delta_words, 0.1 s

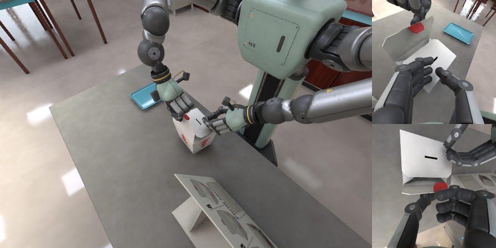R -44 508 428, 29 91 -28, 66 -41 -63, 0, tips 0 0 145, 23 11 108, 0 11 108, -23 11 108. L 68 547 441, -75 57 34, 35 -9 93, 4, tips 0 12 145, 23 -10 146, 0 -10 147, -23 -10 146. Base. Camera 1531, -3 79 62, 100 4 0

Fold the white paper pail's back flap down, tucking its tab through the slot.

R right 8 down 3 away 6 tipaway 0t500501499i500500500m500500500r500500500 L right 0 tipaway 0 close 1t500500500i500500500m500500499r500498501 B500500500
